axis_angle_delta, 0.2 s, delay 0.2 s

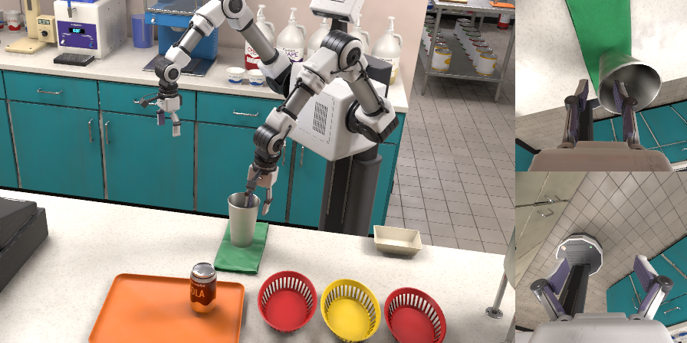R 549 -281 1050, 0 0 -100, 0 -100 0, 96. L 562 260 1027, 5 -9 -99, 50 -86 10, 40. Camera 1460 1384 1904, -55 -69 -47, -80 60 6

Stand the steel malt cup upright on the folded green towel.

right position: -0.1 0.0 0.1; rotation: -0.02 -1.00 -0.07 0.1
left position: -3.8 2.4 6.6; rotation: -0.18 -0.91 -0.38 0.1
